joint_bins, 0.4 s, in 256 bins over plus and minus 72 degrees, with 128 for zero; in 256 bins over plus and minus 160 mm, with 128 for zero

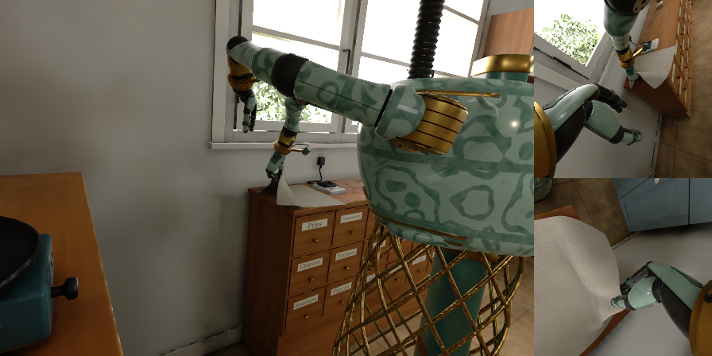R joints 108 -6 -54 97 -80 43 26, 393 -412 838, -6 -66 -75, 65 54 -53, 0, tips 12 30 106, 18 41 105, 3 38 105. L joints 106 -7 101 42 114 77 147, 432 -104 1035, 0 1 -100, -9 100 1, 46, tips 13 -9 105, 17 -69 105, 3 -69 105. Torso joints 646. Camera 217 682 1088, 19 -96 -22, -98 -21 7

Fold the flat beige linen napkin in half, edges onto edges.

141 158 122 139 138 155 92 0 128 128 128 128 128 128 128 128 128 128 128 128 128 128 128 128 147 128 128 128 128 128 128 128 128 128 128
